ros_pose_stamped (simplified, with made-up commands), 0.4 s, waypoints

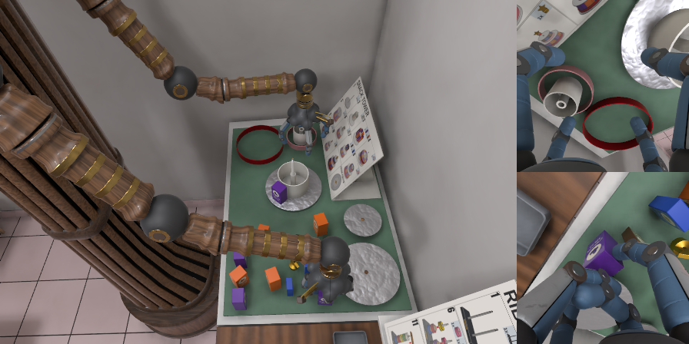R 711 -341 94, 0 0 -100, 9 100 0, 0, tips 0 20 149, 31 0 181, 0 -23 111, -30 0 181. L 686 259 148, 0 0 -100, 13 -99 0, 136, tips 0 78 178, 78 0 179, 0 -78 179, -78 0 179. Base. Camera 602 -698 1195, -8 60 -79, 100 0 -9
right_pose: {position: {x: 0.7110, y: -0.3410, z: 0.0940}, orientation: {x: 0.046, y: 0.999, z: -0.001, w: 0.001}}
right_gripper: {position: 0.0000}
right_thumb: {thumb_x: 0.0000, thumb_y: 0.0195, thumb_z: 0.1492}
right_index: {index_x: 0.0309, index_y: -0.0003, index_z: 0.1805}
right_middle: {middle_x: 0.0000, middle_y: -0.0231, middle_z: 0.1107}
right_ring: {ring_x: -0.0303, ring_y: -0.0003, ring_z: 0.1805}
left_pose: {position: {x: 0.6858, y: 0.2595, z: 0.1478}, orientation: {x: 0.998, y: 0.068, z: -0.001, w: 0.001}}
left_gripper: {position: 0.1362}
left_thumb: {thumb_x: 0.0000, thumb_y: 0.0779, thumb_z: 0.1783}
left_index: {index_x: 0.0776, index_y: -0.0003, index_z: 0.1791}
left_middle: {middle_x: 0.0003, middle_y: -0.0779, middle_z: 0.1790}
left_ring: {ring_x: -0.0783, ring_y: -0.0002, ring_z: 0.1788}
base: {forward: 0.0000, left: 0.0000, turn_left: 0.000}

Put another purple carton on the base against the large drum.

right_pose: {position: {x: 0.7096, y: -0.3350, z: 0.1252}, orientation: {x: 0.042, y: 0.999, z: 0.000, w: 0.000}}
right_thumb: {thumb_x: 0.0000, thumb_y: 0.0284, thumb_z: 0.1388}
right_index: {index_x: 0.0152, index_y: -0.0011, index_z: 0.1737}
right_middle: {middle_x: 0.0000, middle_y: -0.0265, middle_z: 0.1142}
right_ring: {ring_x: -0.0147, ring_y: -0.0011, ring_z: 0.1736}
left_gripper: {position: 0.1367}
left_index: {index_x: 0.0780, index_y: -0.0003, index_z: 0.1791}
left_middle: {middle_x: 0.0003, middle_y: -0.0782, middle_z: 0.1790}
left_ring: {ring_x: -0.0781, ring_y: -0.0002, ring_z: 0.1788}
base: {forward: 0.0001, left: 0.0001, turn_left: 0.000}
